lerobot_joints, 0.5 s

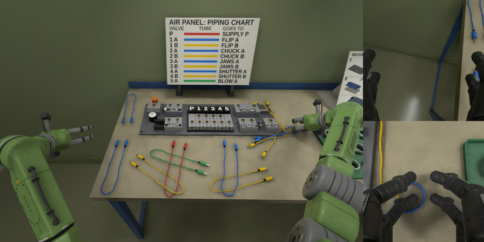R joints 38 34 37 29 47 -86 75, 676 -550 26, 58 1 -82, 1 -100 0, 18, tips 18 -17 147, 18 17 147, -18 17 147, -18 -17 147. L joints 34 -29 73 83 46 -95 100, 540 419 121, 75 15 -64, 20 -98 0, 126, tips 18 74 147, 18 -74 147, -18 -74 147, -18 74 147. Torso joints 667. Base. Head 0 46. Camera 113 0 635, 70 0 -72, 0 -100 0
{"right_j1.pos": 38.3, "right_j2.pos": 34.2, "right_j3.pos": 37.0, "right_j4.pos": 28.9, "right_j5.pos": 47.4, "right_j6.pos": -86.3, "right_j7.pos": 74.8, "right_grip.pos": 14, "right_thumb_x.pos": 18.4, "right_thumb_y.pos": -16.9, "right_thumb_z.pos": 146.9, "right_index_x.pos": 18.4, "right_index_y.pos": 17.2, "right_index_z.pos": 146.8, "right_middle_x.pos": -18.4, "right_middle_y.pos": 17.2, "right_middle_z.pos": 146.8, "right_ring_x.pos": -18.4, "right_ring_y.pos": -16.5, "right_ring_z.pos": 146.9, "left_j1.pos": 34.3, "left_j2.pos": -29.3, "left_j3.pos": 73.0, "left_j4.pos": 83.1, "left_j5.pos": 46.2, "left_j6.pos": -95.2, "left_j7.pos": 100.2, "left_grip.pos": 100, "left_thumb_x.pos": 18.4, "left_thumb_y.pos": 73.9, "left_thumb_z.pos": 146.6, "left_index_x.pos": 18.4, "left_index_y.pos": -74.0, "left_index_z.pos": 146.6, "left_middle_x.pos": -18.4, "left_middle_y.pos": -74.0, "left_middle_z.pos": 146.6, "left_ring_x.pos": -18.4, "left_ring_y.pos": 74.0, "left_ring_z.pos": 146.6, "t1.pos": 667.0, "forward.pos": 0.0, "left.pos": 0.0, "turn_left.pos": 0.0, "pan.pos": 0.0, "tilt.pos": 45.7}

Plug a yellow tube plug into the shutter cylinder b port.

{"right_j1.pos": 38.3, "right_j2.pos": 34.2, "right_j3.pos": 36.8, "right_j4.pos": 28.9, "right_j5.pos": 47.3, "right_j6.pos": -86.1, "right_j7.pos": 74.7, "right_grip.pos": 0, "right_thumb_x.pos": 18.4, "right_thumb_y.pos": -5.9, "right_thumb_z.pos": 146.9, "right_index_x.pos": 18.4, "right_index_y.pos": 6.8, "right_index_z.pos": 146.9, "right_middle_x.pos": -18.4, "right_middle_y.pos": 7.4, "right_middle_z.pos": 146.9, "right_ring_x.pos": -18.4, "right_ring_y.pos": -6.6, "right_ring_z.pos": 147.0, "left_j1.pos": 34.2, "left_j2.pos": -29.3, "left_j3.pos": 73.0, "left_j4.pos": 83.1, "left_j5.pos": 46.1, "left_j6.pos": -95.2, "left_j7.pos": 100.3, "left_grip.pos": 100, "left_thumb_x.pos": 18.4, "left_thumb_y.pos": 74.0, "left_thumb_z.pos": 146.6, "left_index_x.pos": 18.4, "left_index_y.pos": -74.1, "left_index_z.pos": 146.5, "left_middle_x.pos": -18.4, "left_middle_y.pos": -74.1, "left_middle_z.pos": 146.5, "left_ring_x.pos": -18.4, "left_ring_y.pos": 74.1, "left_ring_z.pos": 146.5, "t1.pos": 666.8, "forward.pos": 0.0, "left.pos": 0.2, "turn_left.pos": 0.0, "pan.pos": 0.0, "tilt.pos": 45.7}
